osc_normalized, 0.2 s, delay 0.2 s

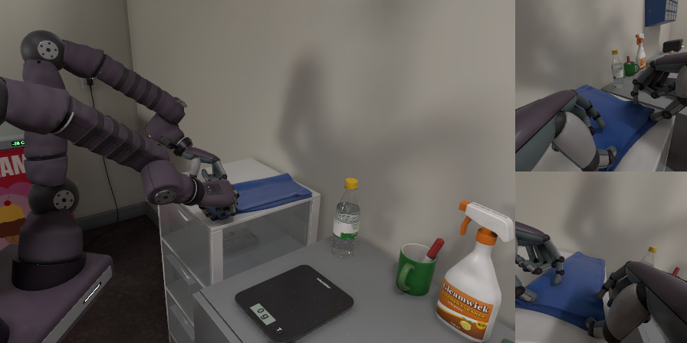R 465 309 23, 1 52 -85, 82 48 31, 20, tips 16 17 139, 15 69 141, 6 35 79, -9 32 70, -22 32 63. L 406 409 24, 29 -36 -89, -94 -28 -19, 20, tips 16 -16 140, 15 -68 140, 6 -35 80, -9 -32 70, -22 -32 63. Camera 705 -570 509, -15 91 -38, 99 17 2

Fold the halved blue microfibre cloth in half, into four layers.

[0.000, 0.000, 0.000, 0.000, 0.000, 0.000, 0.60, -0.001, -0.007, 0.005, 0.000, 0.000, 0.000, 0.000, 0.000, 0.000, 0.000, 0.000, 0.000, 0.000, 0.000, 0.000, -0.006, 0.008, -0.001, 0.000, 0.000, 0.000, 0.61, 0.000, 0.000, 0.000, 0.000, 0.000, 0.000, 0.000, 0.000, 0.000, 0.000, 0.000, 0.000, 0.000, 0.000, 0.000]
